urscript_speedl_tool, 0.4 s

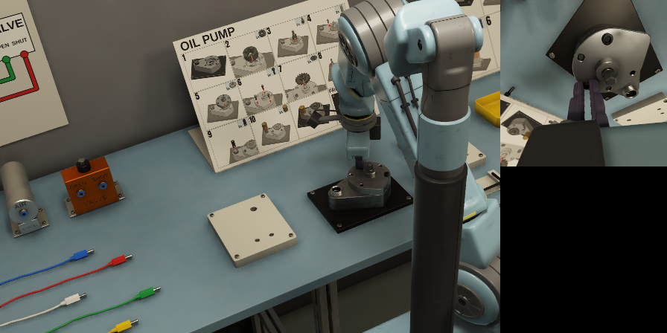R 116 901 1142, 1 100 -1, -16 0 -99, 8. Camera 972, -7 61 79, 99 12 0

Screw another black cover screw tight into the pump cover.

speedl(in_tool([0.008, 0.003, -0.002, 0.01, -0.02, 1.64]), a=5)
rq_move(254)
